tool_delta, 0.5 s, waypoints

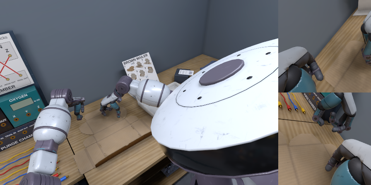R -246 758 853, 0 100 -2, -97 1 25, 49, tips 21 10 154, 21 105 154, 9 54 93. L -426 729 833, 2 100 -5, 12 -5 -99, 21, tips 24 -29 134, 25 -87 135, 8 -54 93. Base. Camera 808, -5 57 82, 100 9 0

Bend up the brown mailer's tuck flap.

R498501501500498502500t499501500m500500500 L522406545496498504500t500500500i500501500m500501499 B500500500
